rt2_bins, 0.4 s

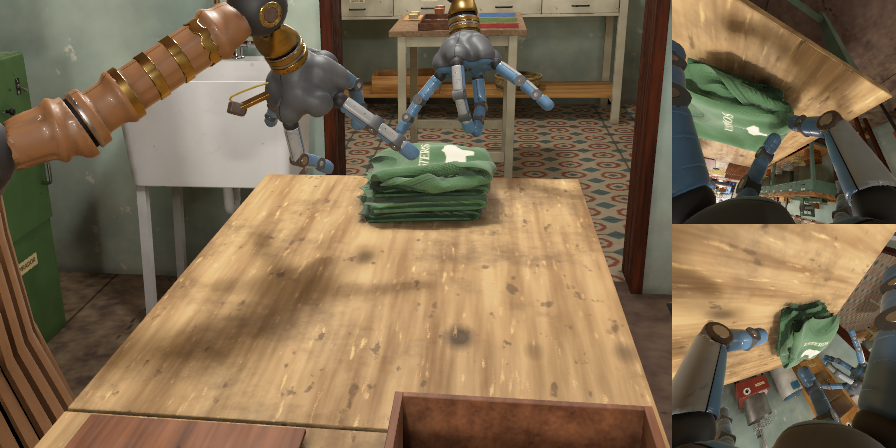R 557 97 170, 36 48 -80, 53 60 60, 70, tips 0 -45 179, 146 0 157, 0 45 179, -146 0 157. L 797 379 125, 5 -44 -90, 43 82 -38, 20, tips 0 20 179, 146 0 157, 0 -19 178, -145 0 158. Camera 610 -1205 500, -5 94 -34, 100 4 -3

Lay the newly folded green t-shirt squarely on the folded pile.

0 128 128 128 128 128 128 164 128 128 128 128 128 128 128 128 128 128 128 128 112 134 155 131 136 151 209 128 133 128 128 128 128 128 123 128 128 128 128
